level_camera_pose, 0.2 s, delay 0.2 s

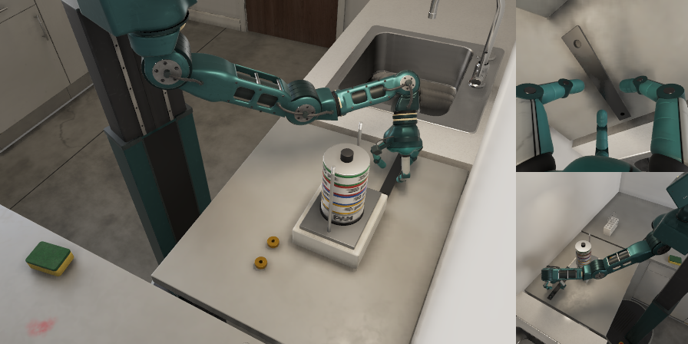R 321 899 884, 0 100 0, -1 0 100, 59, tips 0 -38 144, 33 19 144, -33 19 144. Base. Camera 932, -5 71 71, 100 7 0
R580725471500600500499500600059t500500500i500500500m500500500 B500500500

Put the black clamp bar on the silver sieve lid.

R581728471500600500499500600059
